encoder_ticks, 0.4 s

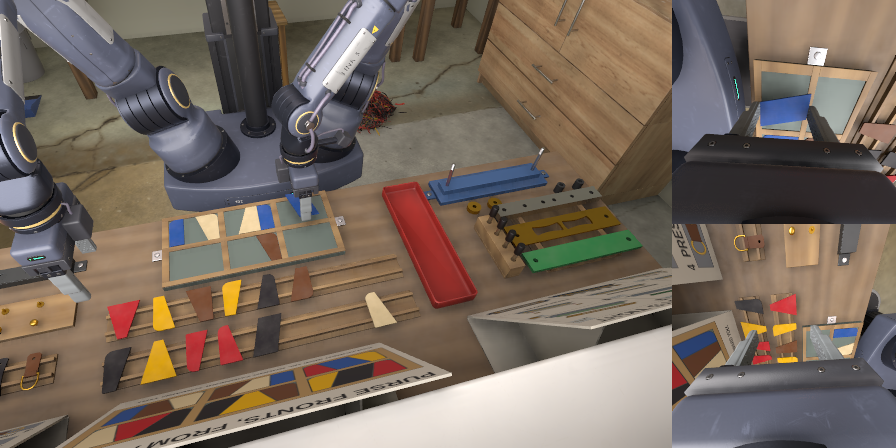R joints 8 14 5 95 -22 72 -86, 435 -302 161, 0 0 -100, -100 0 0, 75. L joints -18 27 25 133 -39 44 -15, 262 51 31, 0 0 -100, 100 0 0, 68. Torso joints 380. Camera 847 -46 674, -61 18 -77, 26 97 2
2141,2204,2109,3131,1795,2863,1073,75,1842,2351,2328,3560,1609,2545,1877,68,380

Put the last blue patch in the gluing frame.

2141,2203,2109,3131,1795,2864,1073,75,1845,2379,2323,3566,1572,2523,1908,65,380
